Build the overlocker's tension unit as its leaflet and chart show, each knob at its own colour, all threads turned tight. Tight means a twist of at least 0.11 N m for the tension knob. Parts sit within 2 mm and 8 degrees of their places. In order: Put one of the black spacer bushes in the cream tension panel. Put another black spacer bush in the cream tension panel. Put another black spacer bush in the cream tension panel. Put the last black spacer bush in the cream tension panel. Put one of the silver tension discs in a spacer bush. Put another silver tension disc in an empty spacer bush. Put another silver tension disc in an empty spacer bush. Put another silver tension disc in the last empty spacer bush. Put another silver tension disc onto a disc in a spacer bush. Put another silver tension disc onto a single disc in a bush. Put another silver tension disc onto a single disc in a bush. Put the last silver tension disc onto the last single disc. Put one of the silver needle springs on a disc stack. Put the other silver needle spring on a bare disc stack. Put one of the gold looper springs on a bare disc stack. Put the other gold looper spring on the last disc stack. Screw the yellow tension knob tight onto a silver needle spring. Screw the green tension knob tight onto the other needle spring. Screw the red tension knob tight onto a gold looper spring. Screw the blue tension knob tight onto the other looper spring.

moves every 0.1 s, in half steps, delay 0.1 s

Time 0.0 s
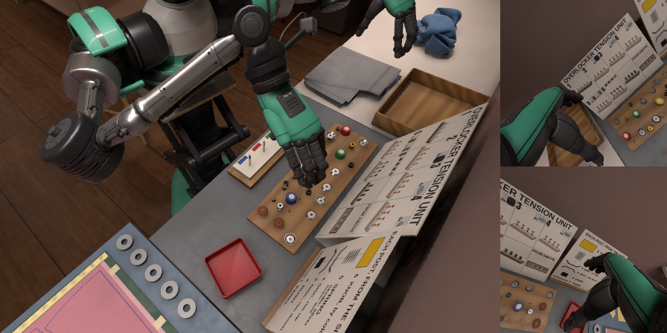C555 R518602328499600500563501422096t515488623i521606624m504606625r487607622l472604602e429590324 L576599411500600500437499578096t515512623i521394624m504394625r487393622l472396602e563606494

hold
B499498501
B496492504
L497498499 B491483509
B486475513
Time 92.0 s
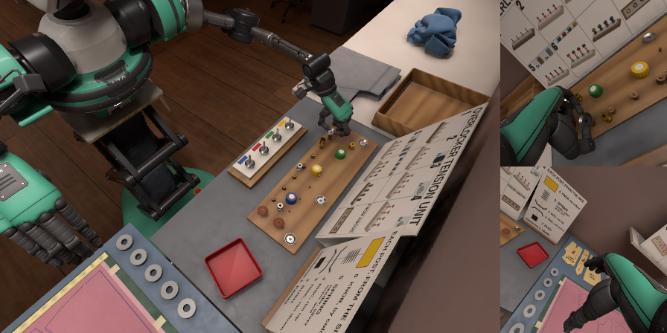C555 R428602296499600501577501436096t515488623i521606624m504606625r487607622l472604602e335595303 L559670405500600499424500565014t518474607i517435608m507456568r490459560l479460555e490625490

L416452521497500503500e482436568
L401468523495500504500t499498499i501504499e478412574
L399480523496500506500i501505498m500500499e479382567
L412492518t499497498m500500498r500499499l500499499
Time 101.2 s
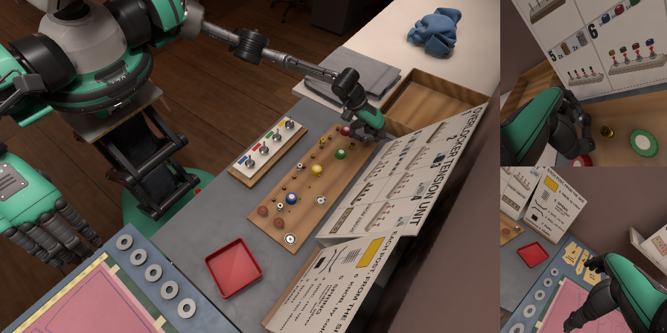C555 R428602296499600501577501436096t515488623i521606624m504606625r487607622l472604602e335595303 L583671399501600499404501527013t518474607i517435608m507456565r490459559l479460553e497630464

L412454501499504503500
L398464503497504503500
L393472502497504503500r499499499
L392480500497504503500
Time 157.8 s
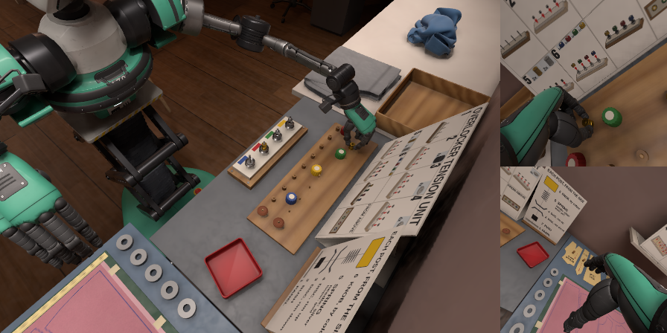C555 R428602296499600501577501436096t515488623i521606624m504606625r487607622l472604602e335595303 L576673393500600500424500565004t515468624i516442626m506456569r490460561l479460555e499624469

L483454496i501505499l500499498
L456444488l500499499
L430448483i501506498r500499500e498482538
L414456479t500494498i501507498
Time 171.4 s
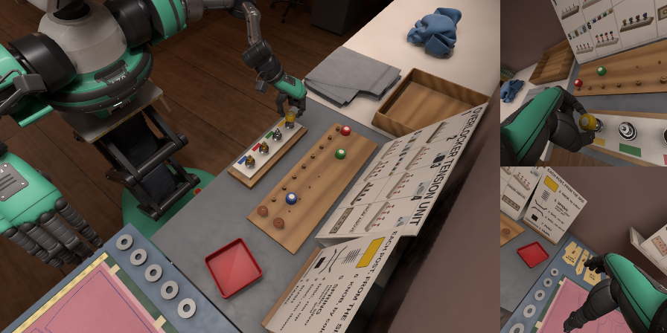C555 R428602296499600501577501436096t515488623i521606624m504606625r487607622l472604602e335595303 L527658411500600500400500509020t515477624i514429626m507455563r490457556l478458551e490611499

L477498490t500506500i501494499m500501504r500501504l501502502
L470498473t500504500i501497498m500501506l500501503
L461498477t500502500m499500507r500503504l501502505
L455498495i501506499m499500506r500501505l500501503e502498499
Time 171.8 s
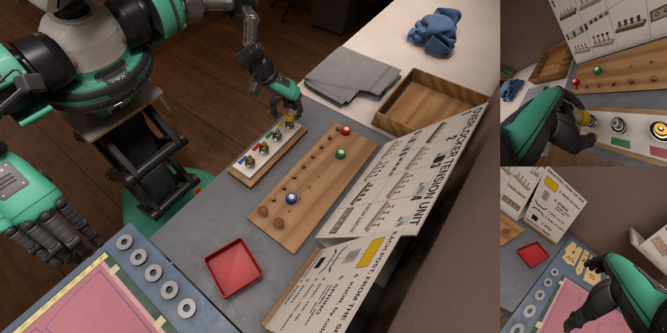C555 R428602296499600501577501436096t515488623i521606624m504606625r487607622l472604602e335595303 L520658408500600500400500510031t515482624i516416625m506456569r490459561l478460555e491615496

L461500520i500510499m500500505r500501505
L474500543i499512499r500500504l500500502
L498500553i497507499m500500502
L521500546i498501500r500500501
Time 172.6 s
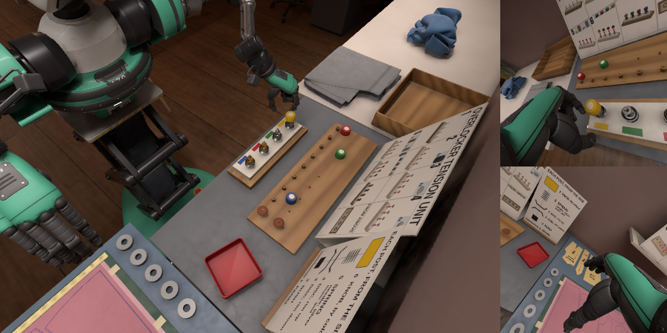C555 R428602296499600500577501436096t515488623i521606624m504606625r487607622l472604602e335595303 L524658416500600501400500509025t515482624i515426625m506456574r490460566l479460559e488605503

L499500455
L478500457i501501500
L462500474
L453500495i501507499
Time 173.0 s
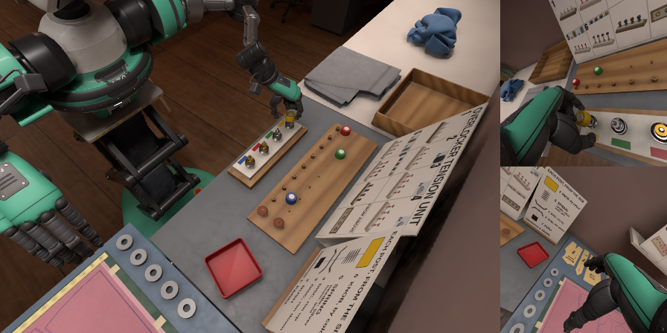C555 R428602296499600501577501436096t515488623i521606624m504606625r487607622l472604602e335595303 L521658408500600500400500509029t515482624i515418626m506456574r490460566l478461560e491614496

L457500522i500509499
L472500544i499510499
L499500552
L520500544
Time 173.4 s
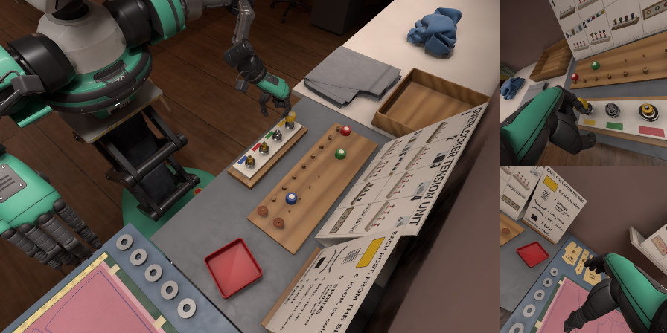C555 R428602296499600501577501436096t515488623i521606624m504606625r487607622l472604602e335595303 L516658414500600500400500510024t515482624i516430625m506456574r490460566l478461560e488606503

L536502524i499498500
L542500502i499497500
L535500479i499497500
L521500461i500496501
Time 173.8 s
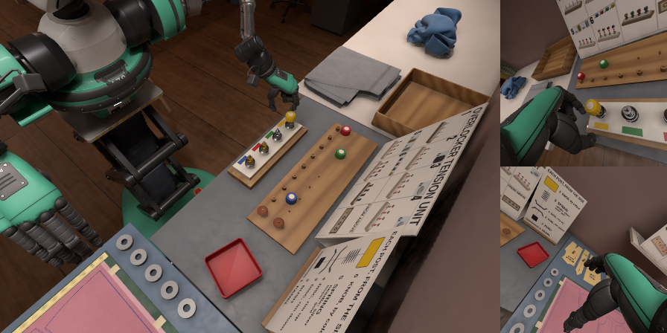C555 R428602296499600500577501436096t515488623i521606624m504606625r487607622l472604602e335595303 L524658416500600501400500509025t515482624i514427625m506456574r490460566l478461560e488605503

L499500455i501497501
L478500457
L462500475i501504500
L454502497i501506500
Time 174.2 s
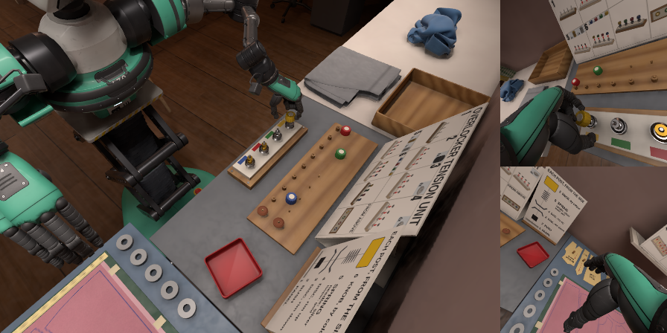C555 R428602296499600501577501436096t515488623i521606624m504606625r487607622l472604602e335595303 L521658408500600500400500509029t515482624i515419626m506456574r490460566l479461560e491615496

L457502522i500508499
L472502544i499509499
L498500553i497505499
L521500546
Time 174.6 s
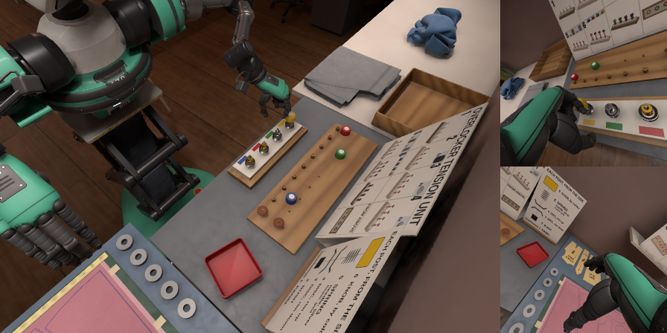C555 R428602296499600501577501436096t515488623i521606624m504606625r487607622l472604602e335595303 L516658414500600500400500510024t515482624i516430625m506456574r490460566l478461560e488607503

L536502524i498497500
L542500502i500497500
L534498478i500497500
L522498463
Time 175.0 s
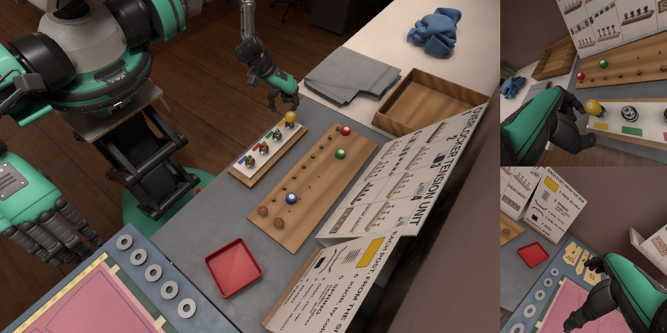C555 R428602296499600500577501436096t515488623i521606624m504606625r487607622l472604602e335595303 L524658416500600501400500509025t515482624i514426625m506456574r490460566l478461560e488606503

L499500455i501499501
L478502457
L462500474
L454500497i501506500
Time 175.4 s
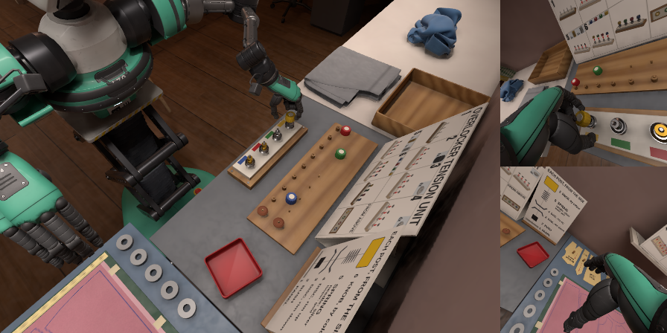C555 R428602296499600501577501436096t515488623i521606624m504606625r487607622l472604602e335595303 L521658408500600500400500509029t515482624i515419626m506456574r490460566l479461560e491616496

L458502524i500508499
L472502544i499509499
L498502553
L520500544i498499500
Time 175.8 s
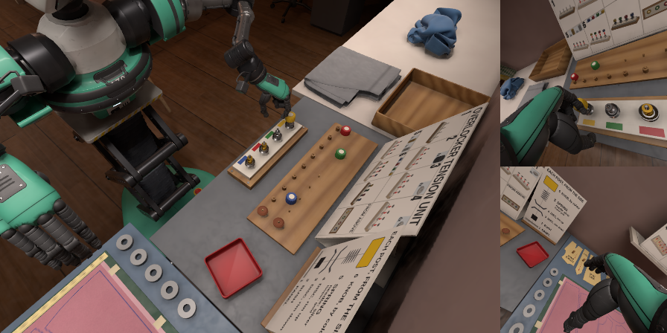C555 R428602296499600500577501436096t515488623i521606624m504606625r487607622l472604602e335595303 L516658415500600500400500510023t515482624i516430625m506456574r490460566l478461560e488607503

L536500524i498497500
L542500502i499496500
L535500479
L524498464i500497500
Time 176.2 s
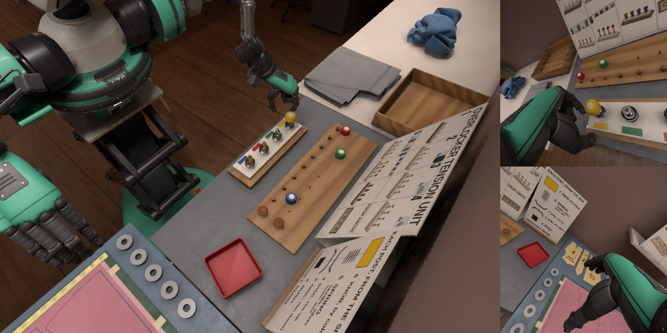C555 R428602296499600500577501436096t515488623i521606624m504606625r487607622l472604602e335595303 L524658416500600501400500509025t515482624i514426625m506456574r490460566l478461560e488606503

L518498469e516538470
L514500481
L510500492i501501500
hold
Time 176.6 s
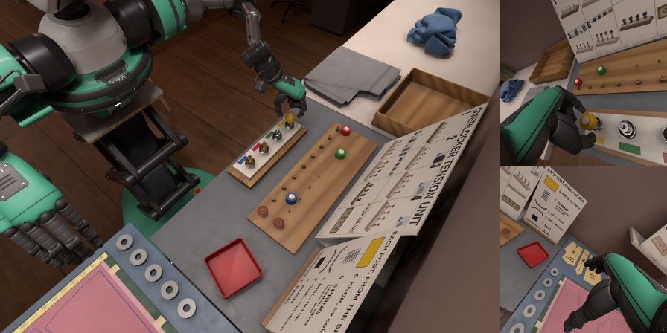C555 R428602296499600501577501436096t515488623i521606624m504606625r487607622l472604602e335595303 L527658411500600501400500509026t515482624i515424625m506456574r490460566l479461560e490612499

hold
hold
hold
L491498506
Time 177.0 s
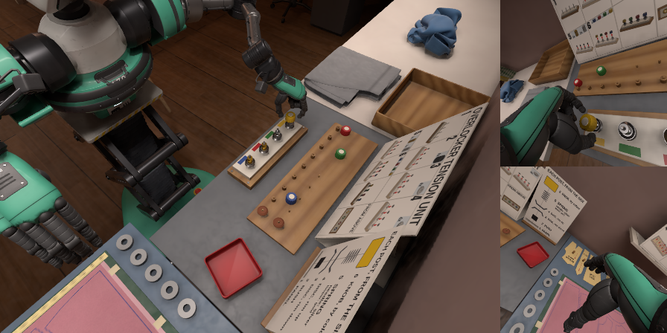C555 R428602296499600500577501436096t515488623i521606624m504606625r487607622l472604602e335595303 L527658411500600500400500509026t515482624i515425625m506456574r490460566l479461560e490612499

L483498505
L477498490
L472500474
L462502476i500505500
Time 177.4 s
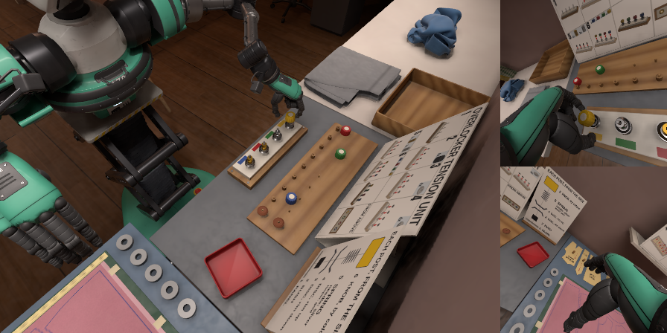C555 R428602296499600500577501436096t515488623i521606624m504606625r487607622l472604602e335595303 L522658408500600500400500509029t515482624i515418625m506456574r490460566l479461560e490614497

L455502495i500508500
L458502519i499511500
L473502541i499511499
L498502553i498506499
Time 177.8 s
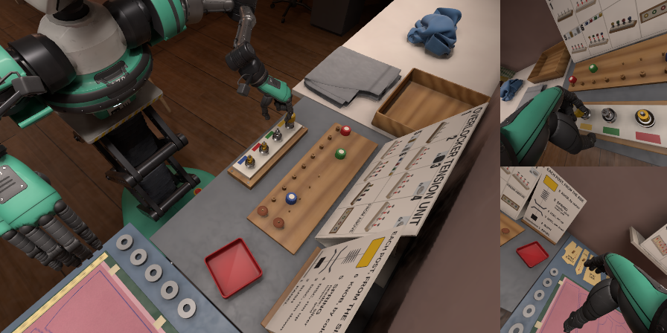C555 R428602296499600501577501436096t515488623i521606624m504606625r487607622l472604602e335595303 L515658411501600500400501510024t515482624i516429625m506456574r490460566l479461560e489611500

L519500546i498501499
L534500525i499497500
L542500502i500496500
L537500481i500496501
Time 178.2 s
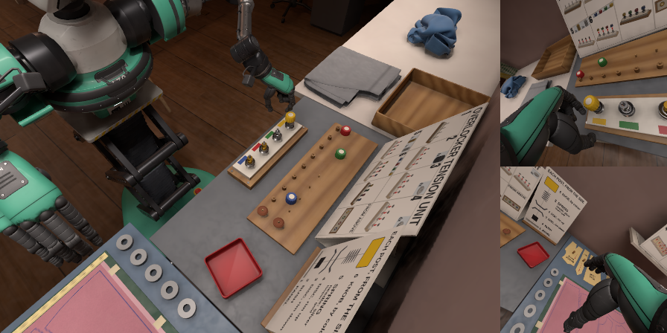C555 R428602296499600501577501436096t515488623i521606624m504606625r487607622l472604602e335595303 L523658417500600501400500509025t515482624i515427625m506456574r490460566l478461560e487603505

L525498466
L502498458
L483500457i501501500
L464502469
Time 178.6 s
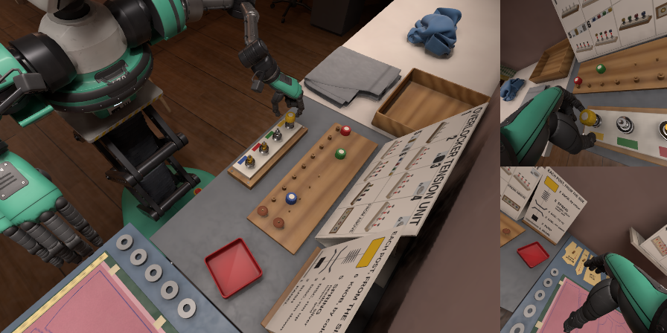C555 R428602296499600500577501436096t515488623i521606624m504606625r487607622l472604602e335595303 L524658410500600500400500509029t515482624i514419626m506456574r490460566l479461560e490614497

L452502489i502507499
L457502515i501509499
L468502539i499510499
L491502551i499509499
